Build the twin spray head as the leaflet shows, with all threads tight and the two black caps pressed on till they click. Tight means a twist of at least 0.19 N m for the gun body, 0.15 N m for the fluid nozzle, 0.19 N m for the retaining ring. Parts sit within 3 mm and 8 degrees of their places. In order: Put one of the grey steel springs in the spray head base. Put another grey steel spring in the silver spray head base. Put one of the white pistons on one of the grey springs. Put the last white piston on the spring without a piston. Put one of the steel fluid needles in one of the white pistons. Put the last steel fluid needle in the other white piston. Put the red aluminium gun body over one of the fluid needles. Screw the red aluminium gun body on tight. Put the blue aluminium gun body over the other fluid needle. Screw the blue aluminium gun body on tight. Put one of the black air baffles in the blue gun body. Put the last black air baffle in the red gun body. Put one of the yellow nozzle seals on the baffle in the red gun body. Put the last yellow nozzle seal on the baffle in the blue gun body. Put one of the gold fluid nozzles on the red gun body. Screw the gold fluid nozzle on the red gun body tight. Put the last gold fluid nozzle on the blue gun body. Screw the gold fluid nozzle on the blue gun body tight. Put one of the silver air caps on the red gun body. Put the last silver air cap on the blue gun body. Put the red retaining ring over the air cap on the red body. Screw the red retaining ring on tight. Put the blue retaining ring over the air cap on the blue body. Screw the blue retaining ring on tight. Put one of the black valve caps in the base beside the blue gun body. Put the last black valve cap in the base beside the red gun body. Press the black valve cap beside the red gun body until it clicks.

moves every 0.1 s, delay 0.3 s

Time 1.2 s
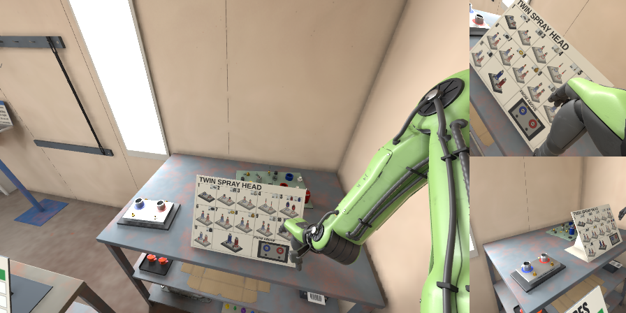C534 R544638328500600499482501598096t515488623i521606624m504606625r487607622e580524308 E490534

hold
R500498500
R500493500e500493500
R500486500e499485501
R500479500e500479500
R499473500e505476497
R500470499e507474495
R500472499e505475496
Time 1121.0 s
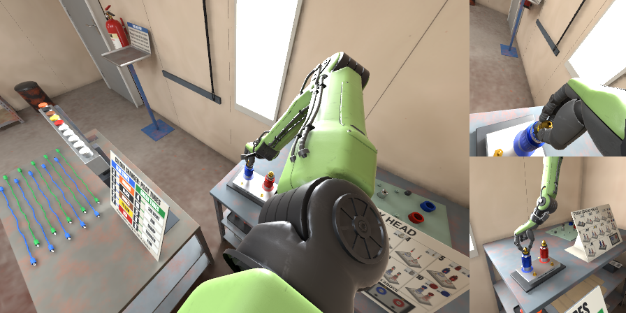C550 R518665379494600498481501598011t515531624i524555624m506559626r490543556e558552345 E448550

Rt500498500i500502500m500502500
Rt500497500i499503500m500503500
Rt500494500i500508500m500508500r500499502
Rt500493500i500513500m500511499r500499505
Rt500496500m500507499r500499505
Ri500505501r500499506
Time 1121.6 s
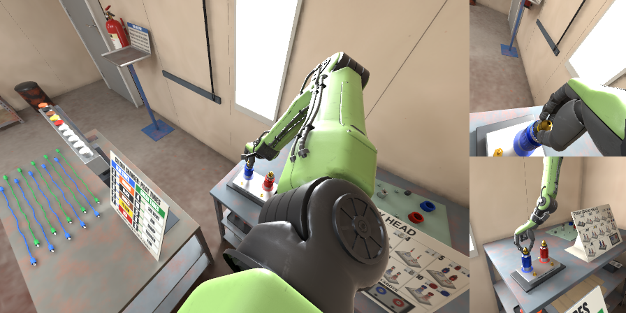C550 R518665379494600497481501598018t515528624i524560625m506562626r490543556e558552345 E448550

Rr500499505
R499500500500498499500r500499504
R499500500501492495500t500501501
R499500500501487493500r500500501
R499500499499485495500r500500501
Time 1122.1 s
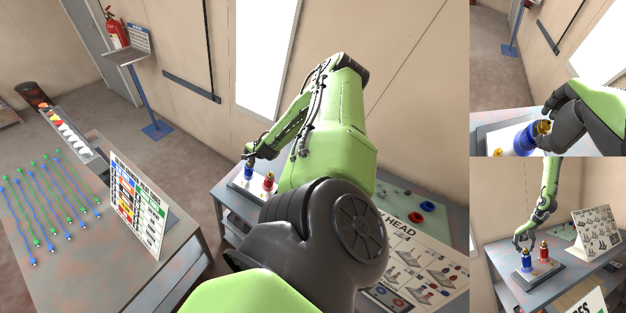C550 R518665379494600497481501598033t515523624i524571626m506571625r490541564e558552345 E448550

R500499499499484499500
R501498499500484503500
R501500499501485505500
R500501499502485502500
R499501500502484499500
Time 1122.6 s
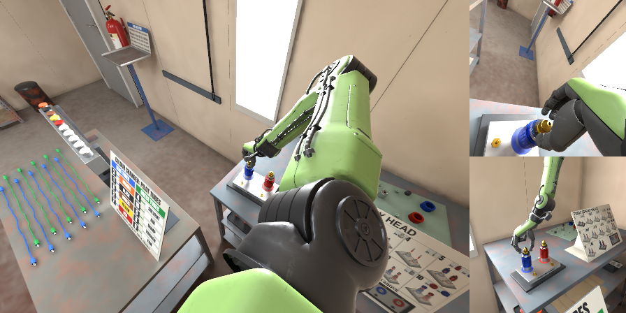C550 R518665379501600497458503591032t515524625i524570626m506571625r490540566e562553343 E448550

R498501500501484498500
R498500500501484498500
R500500500500485500500
R501499499500485501500
R501499499502485500500
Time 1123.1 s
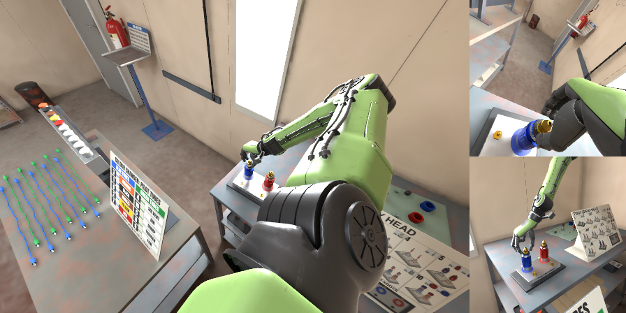C550 R518666379500600499437501577032t515524625i524570626m506571625r490540566e572559337 E448550

R499499499504485499500
R499499499505484498500
R499499499505484498500
R500500499505485498500
R500500499505487498500
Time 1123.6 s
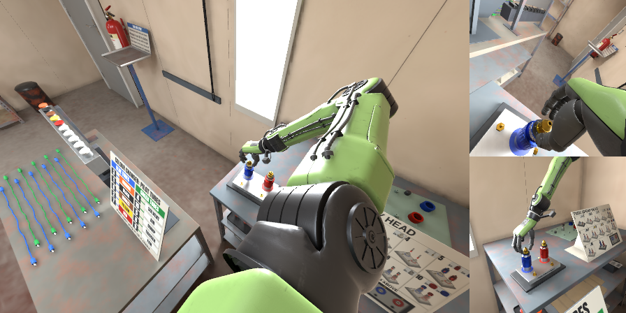C550 R517665379501600503416499555032t515524625i524570626m506571625r490540566e573560336 E448550

R500500499
R500500499501498500500
hold
hold
R500499500t500506500i500493500m500496501
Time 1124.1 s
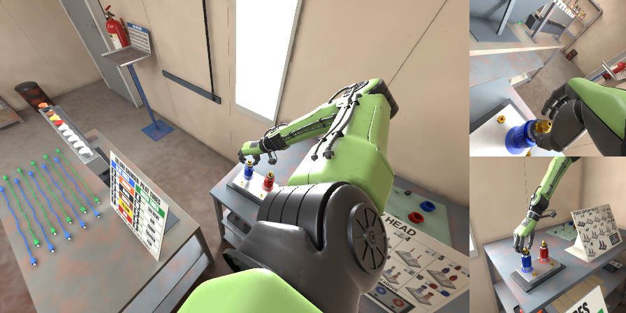C550 R517665379503599511407498536032t515524625i524570626m506571625r490540566e574561335 E448550

hold
Rt500506499i500493499m500495500
Rt499505500i500493500m500494500
Rt499500500i500494500m500494500
Ri500494500m500495500
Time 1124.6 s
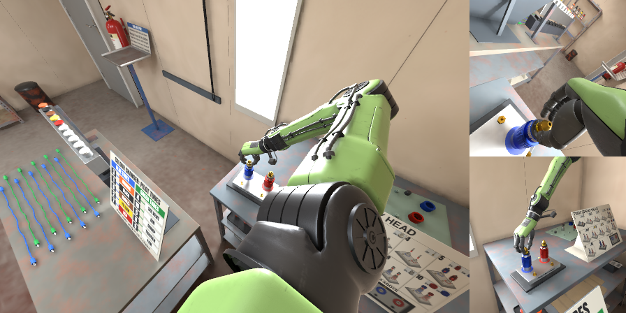C550 R517665379502599511407498536024t516528625i524565626m506568626r490540566e574561335 E448550

Ri499493500m500494500
Ri499498500m500494500
Rt500502499i499497499m500499499
Rt501515496i499492497m500495497r500500499
R501500500499502500500t503527491i497486494m499490494r500500497
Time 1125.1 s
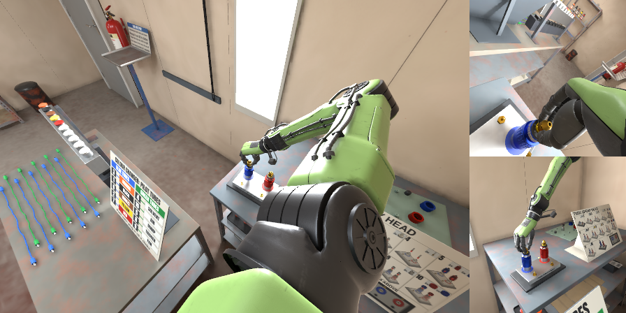C550 R518665379502599511407498536015t515528625i524557626m506560626r490540566e574561335 E448550

R501500500497508501500t503529490i497485494m499488494
R500500501495513502500i496484494m499487494r500500497
R500500501494515502500r500500497
R500500501495516502500i496485494
R501501502496516501500r500500497
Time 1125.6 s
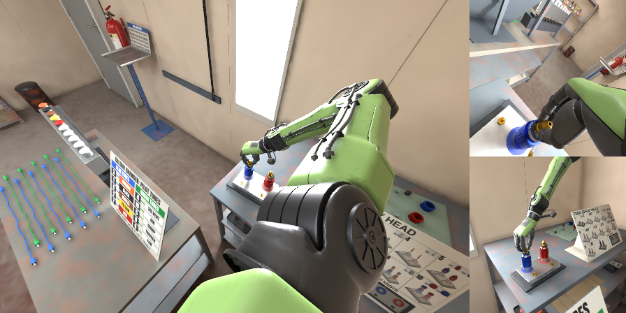C550 R518665379502600508410498543011t514531624i525556626m506558625r490540563e574561335 E448550

R501501501497516501500
R500501501498515500500t506531487i495484493m499486493r500501497
R500501500499515500500t507534485i495483492m499484492
R501500500500515500500t508537482i495481490m499483491r500501498
R501500500500516501500r500501498
